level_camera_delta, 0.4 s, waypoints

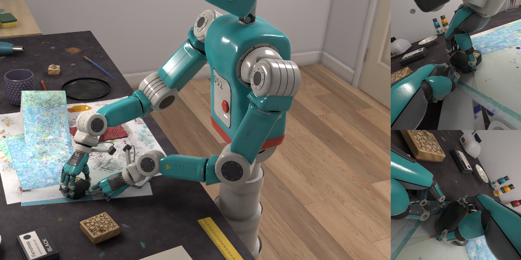R -234 845 1119, 12 99 -7, -56 0 -83, 55, tips 7 -1 83, 13 64 83, 2 65 83, -9 65 80, -19 65 69. L -182 856 1127, -40 81 43, 78 5 63, 0, tips 22 -51 63, 16 -71 81, 4 -26 42, -6 -24 39, -14 -24 36. Camera 859, 3 51 86, 100 -6 0

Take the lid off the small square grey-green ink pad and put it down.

R502495499500500500485t506543490i500476499m500488499r501492501l500498500 L499501501500501500500t500499501i504498499m500500500r500500500l500500500
